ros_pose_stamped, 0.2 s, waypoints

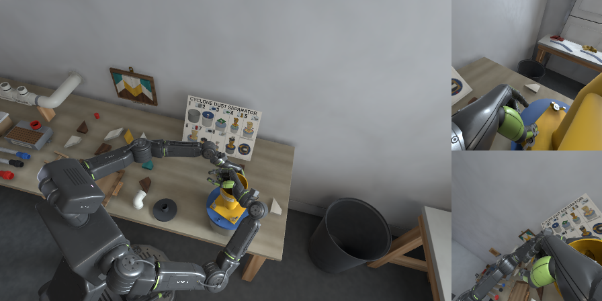R 471 -141 390, -61 79 -5, 79 61 5, 5, tips 15 32 125, 15 61 126, 6 43 74, -10 40 67, -22 38 60. L 618 -167 185, -30 -64 -71, -95 27 17, 23, tips 16 -21 124, 15 -74 126, 7 -43 74, -10 -40 66, -22 -39 60. Base. Camera 71 -547 1314, 46 40 -80, 73 -68 7
right_pose: {position: {x: 0.4709, y: -0.1407, z: 0.3905}, orientation: {x: -0.301, y: -0.660, z: -0.319, w: 0.609}}
right_gripper: {position: 0.0049}
right_thumb: {thumb_x: 0.0148, thumb_y: 0.0324, thumb_z: 0.1245}
right_index: {index_x: 0.0153, index_y: 0.0611, index_z: 0.1258}
right_middle: {middle_x: 0.0063, middle_y: 0.0434, middle_z: 0.0744}
right_ring: {ring_x: -0.0100, ring_y: 0.0400, ring_z: 0.0670}
right_little: {little_x: -0.0219, little_y: 0.0384, little_z: 0.0601}
left_pose: {position: {x: 0.6175, y: -0.1671, z: 0.1847}, orientation: {x: 0.583, y: -0.716, z: 0.165, w: 0.346}}
left_gripper: {position: 0.0228}
left_thumb: {thumb_x: 0.0160, thumb_y: -0.0210, thumb_z: 0.1243}
left_index: {index_x: 0.0152, index_y: -0.0742, index_z: 0.1256}
left_middle: {middle_x: 0.0066, middle_y: -0.0434, middle_z: 0.0744}
left_ring: {ring_x: -0.0101, ring_y: -0.0404, ring_z: 0.0658}
left_little: {little_x: -0.0216, little_y: -0.0388, little_z: 0.0597}
base: {forward: 0.0000, left: 0.0000, turn_left: 0.000}

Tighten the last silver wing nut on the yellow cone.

right_pose: {position: {x: 0.4742, y: -0.1403, z: 0.3728}, orientation: {x: -0.307, y: -0.634, z: -0.313, w: 0.637}}
right_gripper: {position: 0.0047}
right_thumb: {thumb_x: 0.0146, thumb_y: 0.0318, thumb_z: 0.1239}
right_index: {index_x: 0.0150, index_y: 0.0609, index_z: 0.1258}
right_middle: {middle_x: 0.0062, middle_y: 0.0432, middle_z: 0.0748}
right_ring: {ring_x: -0.0098, ring_y: 0.0400, ring_z: 0.0659}
right_little: {little_x: -0.0244, little_y: 0.0393, little_z: 0.0621}
left_pose: {position: {x: 0.6184, y: -0.1676, z: 0.1839}, orientation: {x: 0.584, y: -0.716, z: 0.163, w: 0.346}}
left_gripper: {position: 0.0273}
left_thumb: {thumb_x: 0.0170, thumb_y: -0.0166, thumb_z: 0.1246}
left_index: {index_x: 0.0152, index_y: -0.0735, index_z: 0.1255}
left_ring: {ring_x: -0.0102, ring_y: -0.0405, ring_z: 0.0659}
left_little: {little_x: -0.0211, little_y: -0.0385, little_z: 0.0602}
